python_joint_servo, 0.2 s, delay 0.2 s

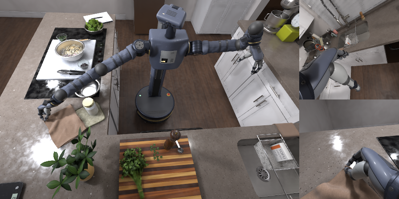R joints 61 61 -26 27 22 -48 91, 536 -876 37, 60 -22 -77, -34 -94 0, 0, tips 16 39 123, 16 55 123, 7 45 63, -10 43 56, -22 42 51. L joints 146 78 -91 108 87 -115 46, 380 440 345, 0 0 -100, -91 -42 0, 96, tips 15 12 123, 21 -106 124, 4 -106 125, -13 -107 122, -28 -104 102. Torso joints 653. Camera 984 -281 965, -52 11 -85, 9 99 7
right.servo_j([1.060, 1.061, -0.452, 0.470, 0.383, -0.832, 1.583])
right.gripper.move(0.000)
right.move_thumb(0.016, 0.039, 0.123)
right.move_index(0.016, 0.055, 0.123)
right.move_middle(0.007, 0.045, 0.063)
right.move_ring(-0.010, 0.043, 0.056)
right.move_little(-0.022, 0.042, 0.051)
left.servo_j([2.552, 1.366, -1.589, 1.877, 1.519, -2.009, 0.809])
left.gripper.move(0.096)
left.move_thumb(0.015, 0.012, 0.123)
left.move_index(0.021, -0.106, 0.124)
left.move_middle(0.004, -0.106, 0.125)
left.move_ring(-0.013, -0.107, 0.122)
left.move_little(-0.028, -0.104, 0.102)
torso.move(0.653)

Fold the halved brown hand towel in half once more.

right.servo_j([1.076, 1.053, -0.456, 0.445, 0.370, -0.824, 1.586])
right.move_thumb(0.017, 0.054, 0.117)
right.move_index(0.019, 0.041, 0.117)
right.move_middle(0.007, 0.045, 0.062)
right.move_little(-0.021, 0.041, 0.052)
